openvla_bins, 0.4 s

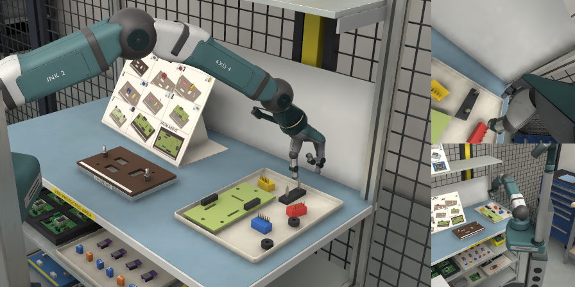R 223 68 1409, -1 95 32, 86 -16 48, 35, tips 15 12 124, 15 81 125, 6 44 75. Base. Camera 1608, 1 -91 -42

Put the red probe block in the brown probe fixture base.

111 153 109 128 134 130 93 128 128 128 128 128 128 128 128 128 128 128 128
